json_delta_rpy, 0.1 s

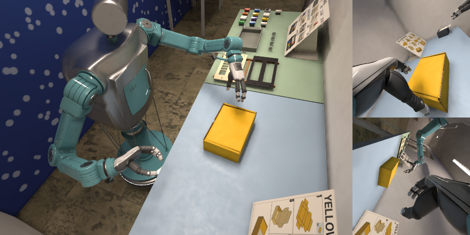R 427 -346 961, 96 7 -28, 1 96 28, 37, tips 15 20 124, 21 72 126, 4 73 125. L 594 115 935, 2 -31 -95, -60 76 -26, 96, tips 16 13 123, 21 -104 125, 4 -107 125. Base. Camera 688 -598 1590, -33 57 -75, 91 39 -11

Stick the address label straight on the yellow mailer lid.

{"right": {"position": {"x": -2.8, "y": -12.1, "z": -2.8}, "rotation": {"roll": 3.4, "pitch": -0.2, "yaw": -1.4}, "grip": 0.38, "thumb": {"thumb_x": 0.0, "thumb_y": 1.2, "thumb_z": -0.2}}}
